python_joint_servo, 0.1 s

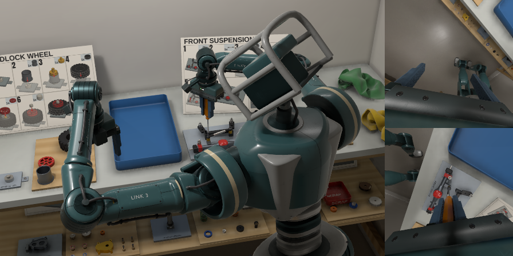R joints 86 31 -78 89 -94 100 134, 502 -134 155, -1 1 -100, 98 22 -1, 20. L joints 128 77 -96 112 111 -115 39, 339 372 308, 0 0 -100, 0 -100 0, 110. Torso joints 405. Base. Camera -733 849 1213, 65 -49 -58, -61 -79 -3
right.servo_j([1.493, 0.541, -1.356, 1.548, -1.632, 1.743, 2.345])
right.gripper.move(0.020)
left.servo_j([2.235, 1.353, -1.674, 1.963, 1.934, -2.011, 0.687])
left.gripper.move(0.110)
torso.move(0.405)
base.move(0.000, 0.000, 0.000)

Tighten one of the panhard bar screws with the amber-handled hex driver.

right.servo_j([1.489, 0.537, -1.347, 1.550, -1.647, 1.752, 2.810])
right.gripper.move(0.015)
